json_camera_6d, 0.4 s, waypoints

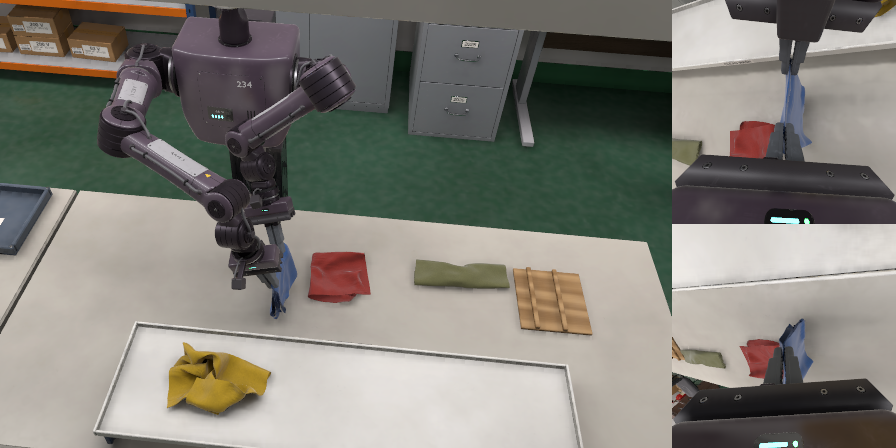R -150 137 1477, 30 57 77, -95 14 27, 4. L -140 60 1545, 21 94 26, -95 14 27, 3. Base. Camera 2130, 3 -69 -72
{"right": {"position": [-0.150, 0.137, 1.477], "rotation": [-0.050, 0.810, -0.584, -0.953, 0.136, 0.271], "gripper": 0.004}, "left": {"position": [-0.140, 0.060, 1.545], "rotation": [-0.217, 0.307, -0.927, -0.953, 0.140, 0.269], "gripper": 0.003}, "base": [0.000, 0.000, 0.000]}

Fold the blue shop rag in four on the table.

{"right": {"position": [-0.118, 0.141, 1.478], "rotation": [-0.031, 0.805, -0.593, -0.943, 0.174, 0.285], "gripper": 0.002}, "left": {"position": [-0.108, 0.064, 1.547], "rotation": [-0.222, 0.313, -0.923, -0.942, 0.176, 0.286], "gripper": 0.000}, "base": [0.000, 0.000, 0.000]}
